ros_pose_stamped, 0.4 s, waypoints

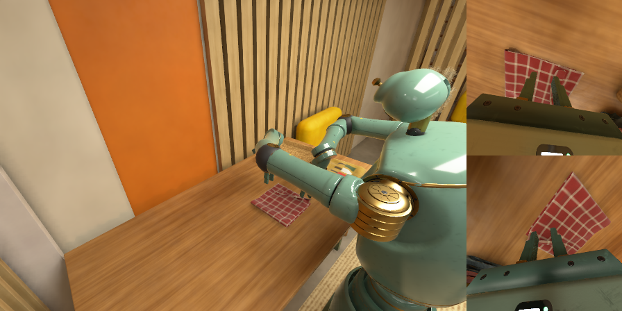R 390 10 847, 16 15 -98, 58 79 21, 26. L 576 35 846, -3 15 -99, 6 -99 -15, 31. Base. Camera 32 697 1477, 67 -55 -50, -66 -74 -6
right_pose: {position: {x: 0.3905, y: 0.0097, z: 0.8468}, orientation: {x: 0.310, y: 0.944, z: 0.096, w: 0.053}}
right_gripper: {position: 0.0257}
left_pose: {position: {x: 0.5760, y: 0.0346, z: 0.8455}, orientation: {x: -0.997, y: -0.031, z: 0.012, w: 0.074}}
left_gripper: {position: 0.0309}
base: {forward: 0.0000, left: 0.0000, turn_left: 0.000}

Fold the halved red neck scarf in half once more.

right_pose: {position: {x: 0.3876, y: 0.0281, z: 0.8469}, orientation: {x: 0.447, y: 0.889, z: 0.085, w: 0.051}}
right_gripper: {position: 0.0287}
left_pose: {position: {x: 0.5768, y: 0.0531, z: 0.8449}, orientation: {x: -0.998, y: -0.030, z: 0.016, w: 0.053}}
left_gripper: {position: 0.0352}
